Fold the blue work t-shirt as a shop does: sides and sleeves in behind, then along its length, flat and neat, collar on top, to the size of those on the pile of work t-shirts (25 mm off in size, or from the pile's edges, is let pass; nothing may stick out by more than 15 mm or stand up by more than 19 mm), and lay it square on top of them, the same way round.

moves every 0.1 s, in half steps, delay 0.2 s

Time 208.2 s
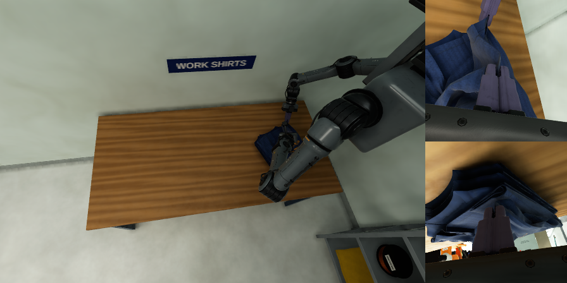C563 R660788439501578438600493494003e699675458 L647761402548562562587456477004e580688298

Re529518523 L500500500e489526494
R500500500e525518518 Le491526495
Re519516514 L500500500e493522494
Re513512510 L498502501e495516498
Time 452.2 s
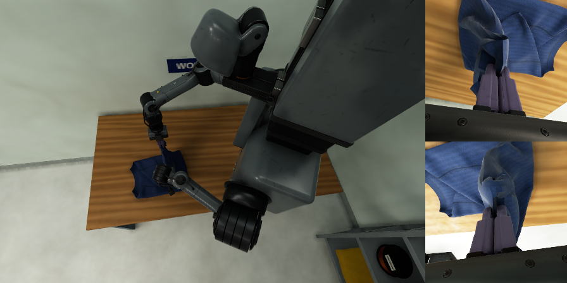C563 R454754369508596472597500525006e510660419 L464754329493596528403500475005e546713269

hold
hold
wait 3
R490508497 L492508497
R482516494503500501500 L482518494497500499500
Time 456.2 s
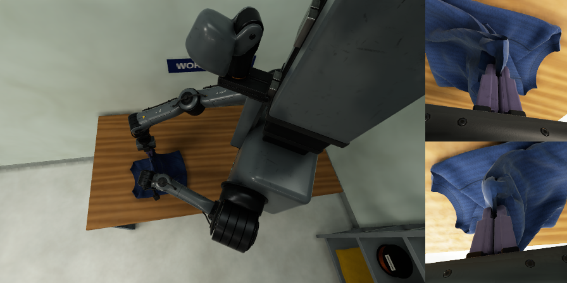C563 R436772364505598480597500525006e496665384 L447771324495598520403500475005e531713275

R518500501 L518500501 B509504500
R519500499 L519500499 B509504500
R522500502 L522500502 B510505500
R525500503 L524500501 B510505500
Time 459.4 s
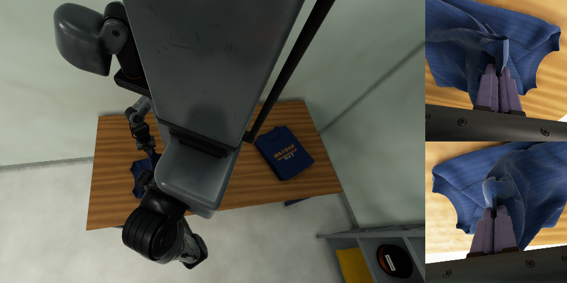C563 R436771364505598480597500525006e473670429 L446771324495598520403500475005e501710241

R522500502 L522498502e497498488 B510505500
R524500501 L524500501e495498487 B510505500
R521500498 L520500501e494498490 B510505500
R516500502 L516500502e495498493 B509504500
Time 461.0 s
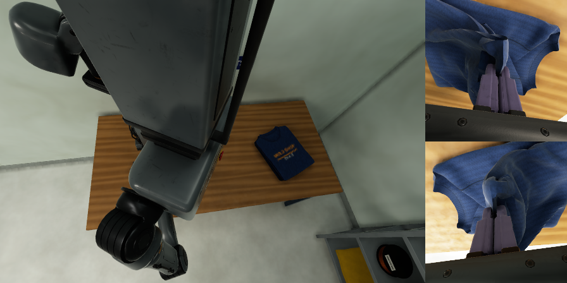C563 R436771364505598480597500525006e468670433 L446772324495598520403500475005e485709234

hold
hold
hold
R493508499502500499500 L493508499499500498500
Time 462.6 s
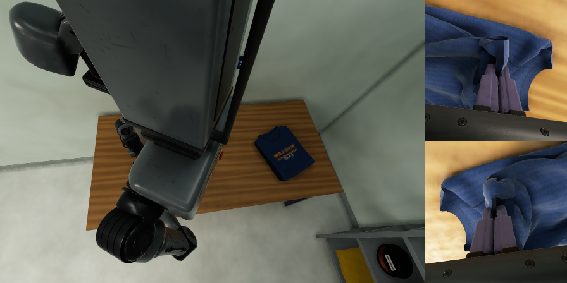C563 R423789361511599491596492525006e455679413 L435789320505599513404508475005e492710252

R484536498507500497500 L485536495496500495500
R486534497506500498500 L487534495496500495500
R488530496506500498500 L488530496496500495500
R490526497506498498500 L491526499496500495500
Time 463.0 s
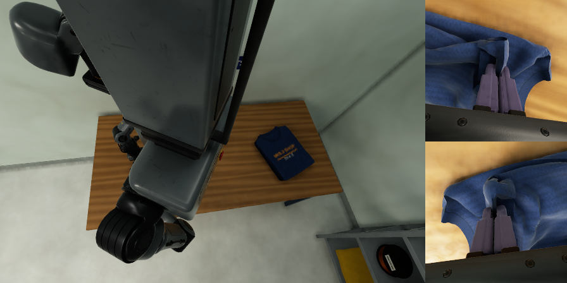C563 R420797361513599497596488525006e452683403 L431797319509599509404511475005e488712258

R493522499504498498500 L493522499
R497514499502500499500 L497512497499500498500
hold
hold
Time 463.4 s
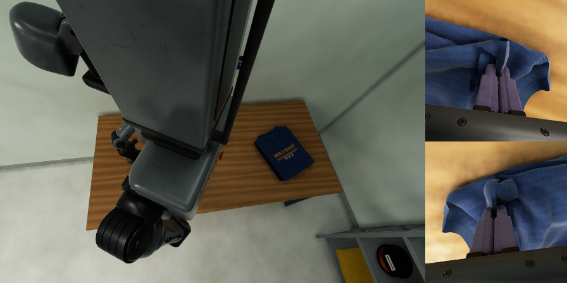C563 R418803360514599500596486525006e450685397 L429802318512599507404513475005e485712261

hold
L500502500
hold
hold
R497498499
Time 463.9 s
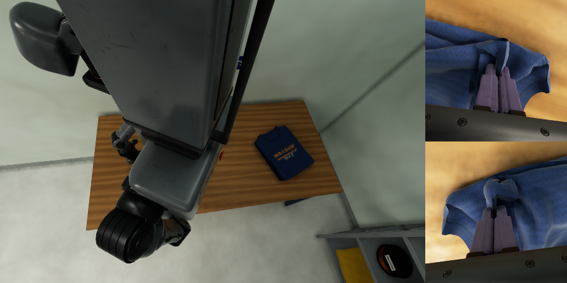C563 R418803360514599500596486525006e450685397 L429803318512599507404514475005e485712261

hold
hold
hold
R496500500501500497500 L495498498501502497500
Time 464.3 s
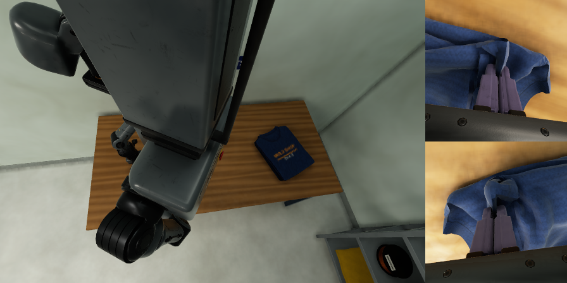C563 R418803360514599500596486525006e450685396 L429803318512599507404513475005e485712261

R493498499 L490498496500502496500
R489498500502500495500 L484496493500500494500
R488498503501500493500 L485496495500500494500
R487496499502500495500 L482496494502500495500
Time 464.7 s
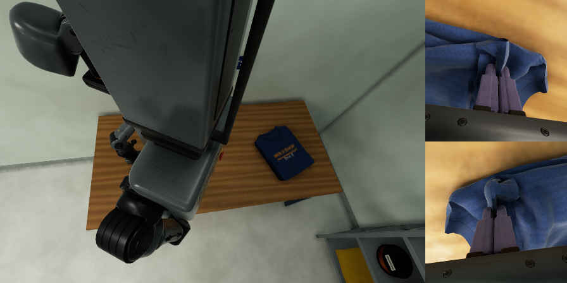C563 R416802360516599501596484525006e448684393 L427802317515599507404516475005e484712262

R488496498502500495500 L484498492502500495500
R491498499502500495500 L486498493500500496500
R491498499 L488496496500500496500
R496498500501500497500 L493498499
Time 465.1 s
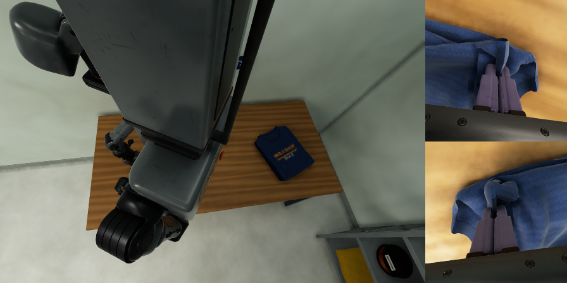C563 R414802360520598502595480525006e446684387 L424802316518598508405520476005e482712265

hold
hold
hold
hold
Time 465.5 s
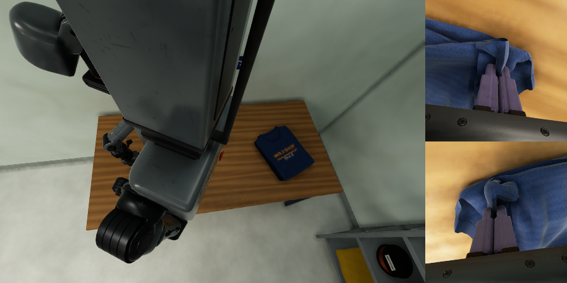C563 R413801360521598502595479524005e445684385 L423801316520598509405521476005e482713266

hold
L499500498
hold
L499500498
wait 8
R503500501 L504500500
R506502504 L509502501
R509502505 L512504502
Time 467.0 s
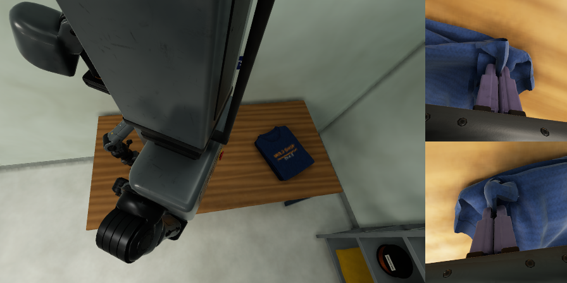C563 R413801360521598502595479524005e446684386 L423801316520598509405521476005e482712265

R510502504500498500500 L512504504
R510502503 L512502504
R508502503500500500515 L512502502500500500515
R500502500500500500505 L502502499500500500505
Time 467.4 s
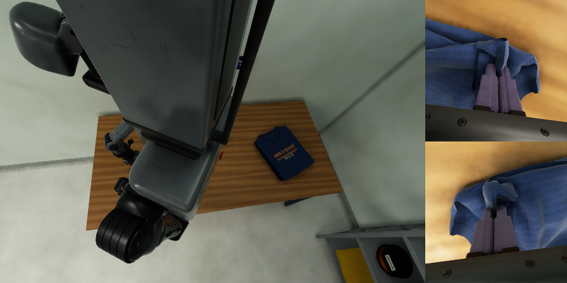C563 R415802361521598502595479525005e447684388 L426802316519598509405521475005e483712265

R493502499500500500516 L493502499500500500516
R490502496 L488502498
R490502497500500500526 L490502497500500500511
R490504497 L490502497
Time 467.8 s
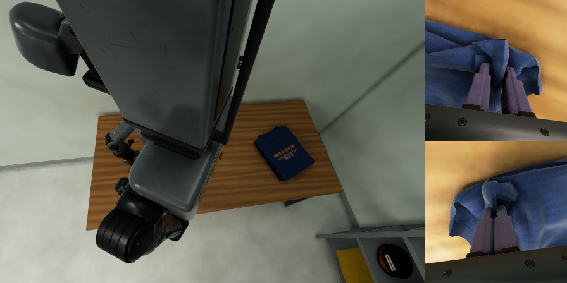C563 R414803360521598502595480525005e446684387 L425803316519598509405521475012e483712265

R490504497 L490502497
L493502499
R497500499 L496502500
R488500498 L490500497
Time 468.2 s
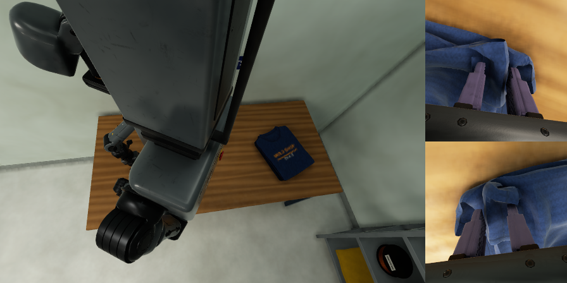C563 R413803360521598502595480525031e446685383 L423803316519598508405521475031e482713266

R476500495 L478500494
R469500493 L470500491
R471502492502500499505e493498403 L470498491500500500503
R474502494500500500500e499498408 L477498492
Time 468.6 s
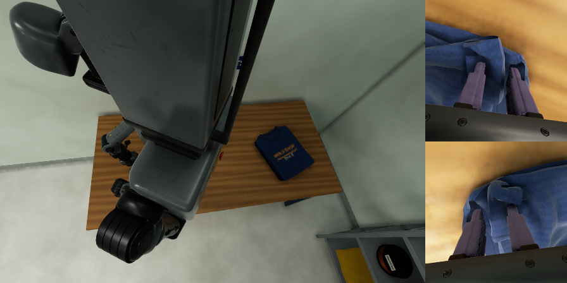C563 R408803359521598502595479525031e444684375 L419803314519598509405521475031e479713267

R473496492e500496448 L481496491499500503500
R479486502499500503500e488486518 L482484494500500506500
R484476502498500505500e479476571 L485474495501500508500
R484466502497500508500 L490468496499500507500
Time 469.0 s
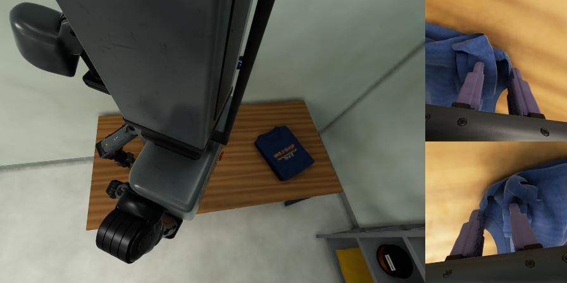C563 R403802358520598501595480525036e443683365 L414801313517598508405519475034e477713266

R487460499495500509500 L494464496499500507500
R492462501495500509500 L498466494501500508500
R500468504495500509505 L502470495501500508504
R504472505495500509500 L507472495499500509500
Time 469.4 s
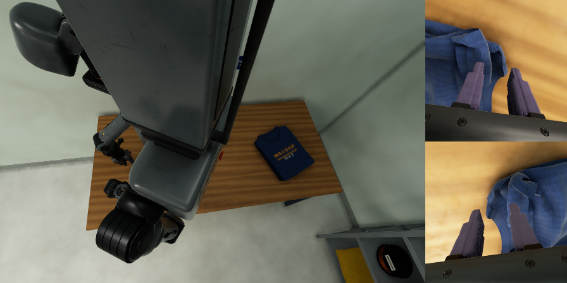C563 R400794358514599499596487526036e440677385 L413794312511599508404513475034e480713261

R506472508496500506503 L509474496499500509506
R507474508496502506500 L512476497499500509500
R510476509496502506505 L514476497499500509500
R515478511496500506500 L516478498500500506500
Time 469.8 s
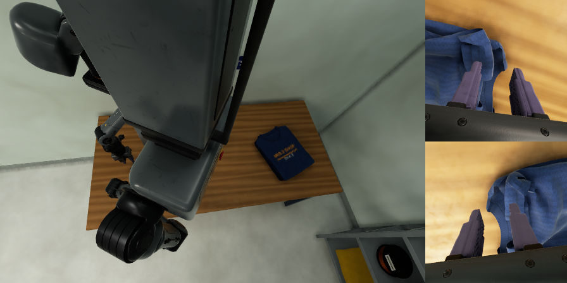C563 R401788360508600496596493526036e442673398 L415788311504600508403506475040e483713254

R515480511496500506506 L516482498500500506500
R513484512496500506500 L517484499500500506500
R512486508 L516488498500500504505
R509492505499500503500 L510492498
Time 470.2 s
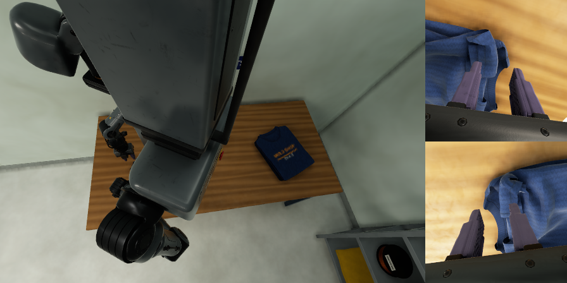C563 R405784362503600493597499525042e445670409 L418784310499600508403501475040e484712246

R503498501
L501500502
hold
hold
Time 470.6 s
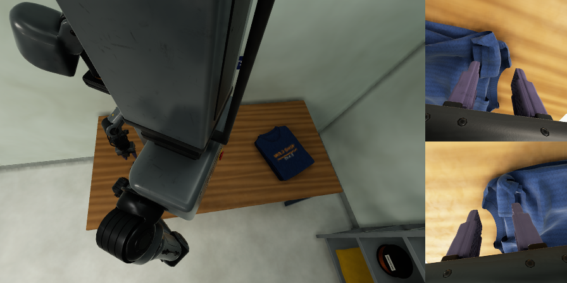C563 R406783363502600492597500525042e446670411 L420783310498600508403500475045e485712244

hold
R504504500500500500510 L502504499498500501507
R508510499501500502522 L504510500497500503520
R511514500502500504500 L506514500497500503500
R513516499502500506535 L508516499496500502513
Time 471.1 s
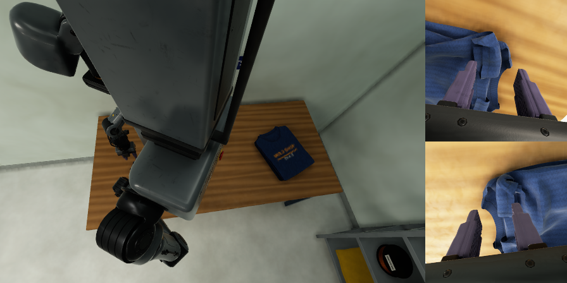C563 R406784363502600492597500525042e447671411 L420784310497600507403499475065e483712243

R511518500502500506500 L509520501496498502500e490502497
R511520500504500505534 L509522501495498504510e488502498
R511524500504500505500 L508524499493500505500e483502496
R510526498503500507511 L506524500493500505506e481502495
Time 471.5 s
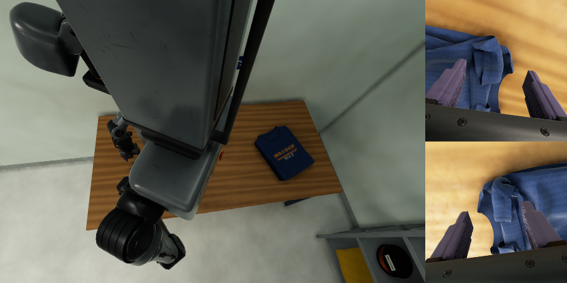C563 R409788363498600495597503525082e449673411 L422788310495600504403496474088e481712242

R506528500503500507500 L504526498494500502500e481502497
R504528500502500506500 L504528498494500502500e486502502
R500528500502500506500 L502530499e492502507
R499530503 L503530501498500501500e500502511
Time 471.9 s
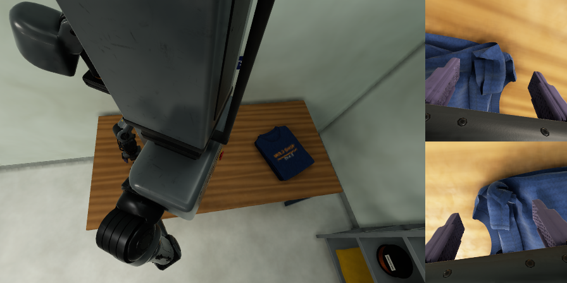C563 R411794362493600497596507526093e450676410 L423794310492600499404492475094e477713242

R500530500 L500530500e503502514
R500530500 L499528498e506502515
R499528498 L500526500
R500526500 L501526502
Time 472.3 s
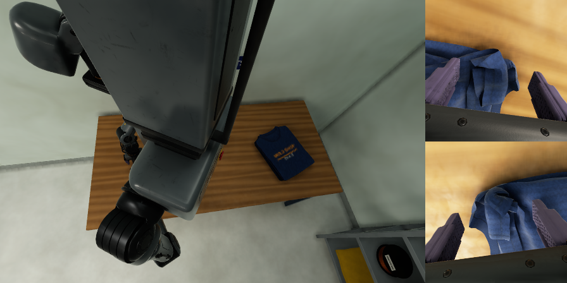C563 R410800363492600497596509526093e451680407 L423801310492600498404492475094e477713245

R500524500 L500524500
R500520500 L500520500
R502512499 L500510500
R501504502500500500491 L500502500500500500490
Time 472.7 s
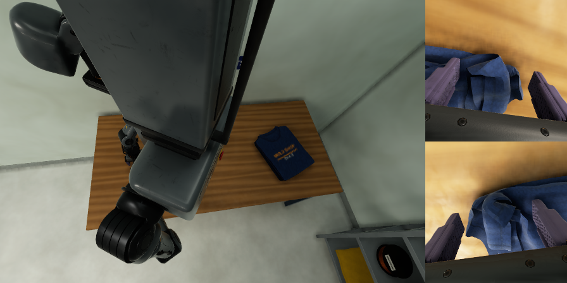C563 R411806362492600497596509526093e452683403 L423806310492600498404492475094e478714247

R496500500 L496500500
R493498499500500500482 L493500499501500502481
R493498499 L490500497
R493500499500500500475 L492500497500500500486
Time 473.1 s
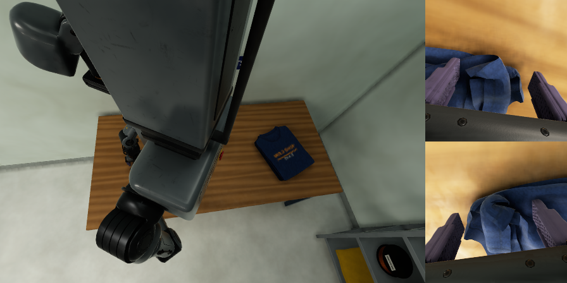C563 R410806362492600497596508526091e451683403 L423806310491600498404491475080e478714247

R493500499 L493500499
R493500499500500500490 L493498499500500500490
R493500499 L492498497
R493500499500500500491 L490500497500500500491
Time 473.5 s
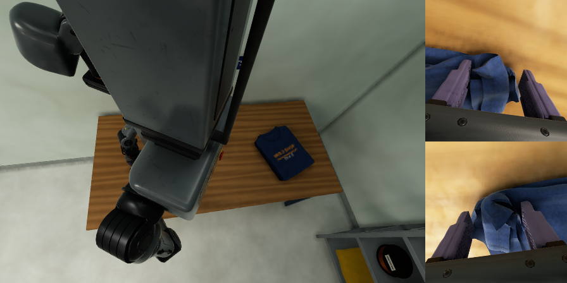C563 R409806362492600497596508526056e451683402 L421806309491600498404491475056e477714248

R495500498 L490500497
R493498499500502500491 L493500499500500500491
R493500499 L495500498
R493500499500500500490 L493500499500500500490
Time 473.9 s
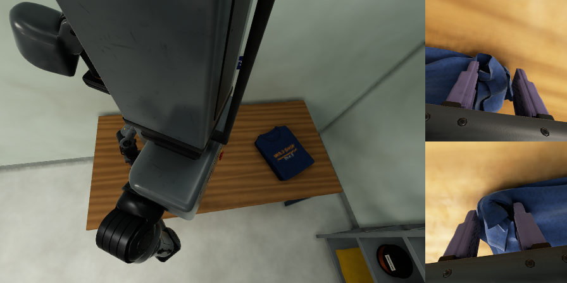C563 R407806362492600497596508525038e450683400 L419806309491600498404491475038e477714248

R495500498 L493500499
R493498499501500502490 L493500499500500500490
R492500497 L493500499
R492500497500500500491 L492500497500500500491
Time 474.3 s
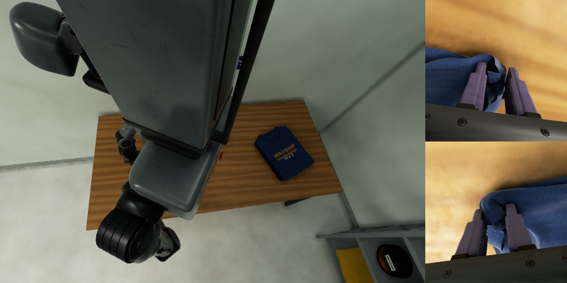C563 R406806361492600497596509525018e450683399 L417806308491600498404491475018e476714248

R493500499 L492500497
R494500500500500500495 L492500497500500500495
R493500499 L493500499
R493500499 L493500499
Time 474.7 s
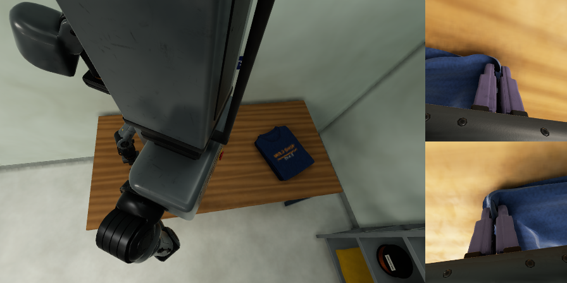C563 R404806361492600497596509525005e449683398 L416806308492600498404491475003e476714248

R495500498
hold
hold
hold
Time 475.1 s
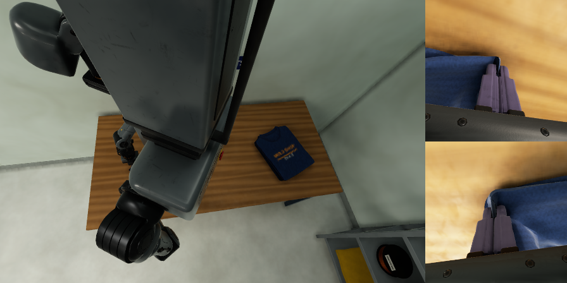C563 R403806361492600497596509525005e449683397 L415806308492600498404491475003e475714249

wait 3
R505488502499500498500 L504488500
R510476504498500496500 L512478502504500498500
R513470505498500494500 L517472504505500496500
R519468505498500494500e497476529 L519468505505500496500
R520464507496500495500 L521464504505500496500
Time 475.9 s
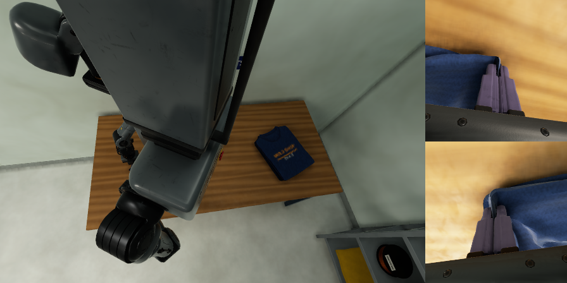C563 R405803361493600497597507525005e449681401 L417803308492600500404493475003e478714247

R523462508495498493500 L523462504505500496500
R525460507496500491500 L528460506507500495500
R526458506496500491500 L528458506507500497500
R529456508495500493500 L533456506507500497500
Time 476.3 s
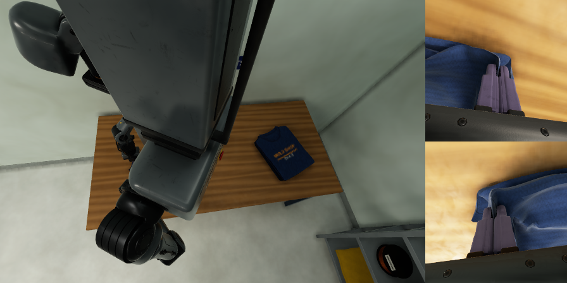C563 R409794363498600494597504525005e449675409 L422794309495600504403497475003e483712244

R532454510495500493500 L533454508507500495500
R533452512495500493500 L536454509507500497500
R534452510495500493500 L538452508506500498500
R539452510495500493500 L541452509506500498500
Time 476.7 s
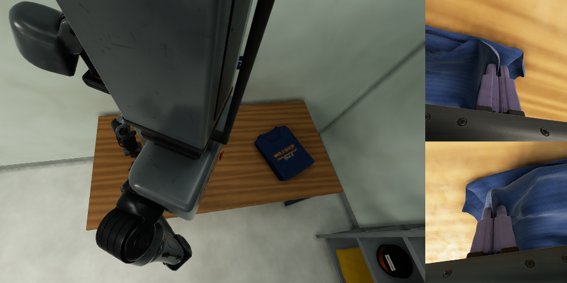C563 R416784365503600491597500525005e453670419 L429784311498599510403501475003e490709240

R539452512493500494500 L541452509507500497500
R539452512493500494500e520470539 L543452510507500497500
R541454511496500495500 L546454511506500500500
R541456511496500495500 L543458510506500500500
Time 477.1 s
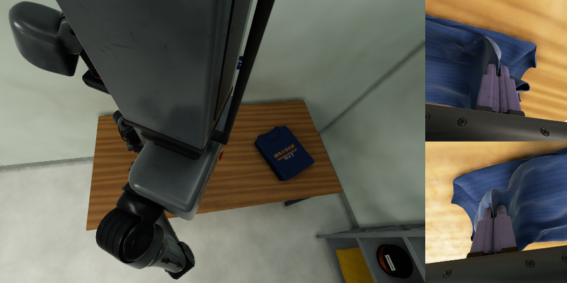C563 R424773367506599486597497525005e458664428 L438774313499599515403503475003e492707233

R544460512494500496500 L543460510506500500500
R547464513493500499500 L545462514506498500500
R543466510494500500500 L544464512505500502500
R541468511494500500500 L545466514506500504500
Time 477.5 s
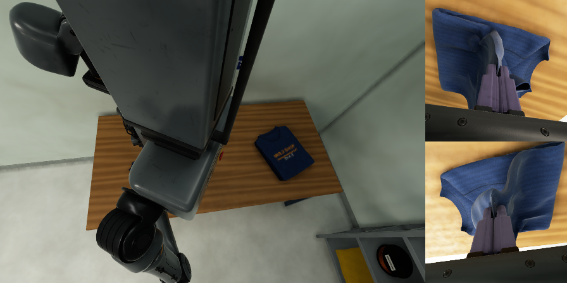C563 R434764370509598482597496525005e466659437 L448764315499598520403504474003e483706223

R541472511494500500500 L544470512506500504500
R541474511496500500500 L544472512
R541476511496500500500 L544474512503500501500
R537480511496500500500 L539478512503500503500
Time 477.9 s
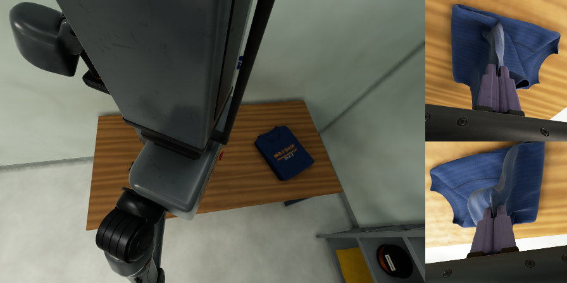C563 R443757372508597478597498525005e475656443 L457757318496597523403502474003e457706217

R534482510496500502500 L536480509503502503500e393490550
R534484510496500502500 L536482509503502501500
R529488508496500500500 L530486509503500501500
R517494504 L517492504
